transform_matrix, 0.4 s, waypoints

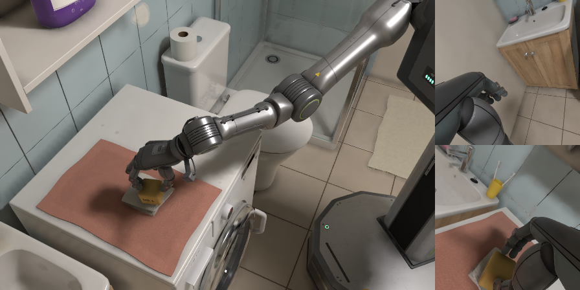R 907 -118 95, 13 -7 -99, 89 -44 15, 46, tips 18 23 147, 28 85 148, 7 88 149, -12 48 75, -26 47 68. L 689 496 165, 0 0 -100, -100 0 0, 114, tips 18 13 147, 25 -124 148, 5 -124 149, -15 -125 145, -33 -123 122. Camera 957 554 992, -22 -63 -75, -95 33 1
right matrix: 0.442 0.888 0.129 0.907 0.897 -0.437 -0.068 -0.118 -0.004 0.145 -0.989 0.095; gripper: 0.046; thumb: 0.018 0.023 0.147; index: 0.028 0.085 0.148; middle: 0.007 0.088 0.149; ring: -0.012 0.048 0.075; little: -0.026 0.047 0.068
left matrix: 0.000 -1.000 -0.003 0.689 -1.000 0.000 0.000 0.496 0.000 0.003 -1.000 0.165; gripper: 0.114; thumb: 0.018 0.013 0.147; index: 0.025 -0.124 0.148; middle: 0.005 -0.124 0.149; ring: -0.015 -0.125 0.145; little: -0.033 -0.123 0.122

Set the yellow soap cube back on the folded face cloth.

right matrix: 0.399 0.908 0.127 0.862 0.917 -0.395 -0.061 -0.035 -0.005 0.141 -0.990 0.084; gripper: 0.031; thumb: 0.018 0.030 0.147; index: 0.028 0.082 0.149; middle: 0.007 0.082 0.149; ring: -0.012 0.049 0.074; little: -0.025 0.047 0.067
left matrix: 0.000 -1.000 -0.001 0.688 -1.000 0.000 0.001 0.496 -0.001 0.001 -1.000 0.165
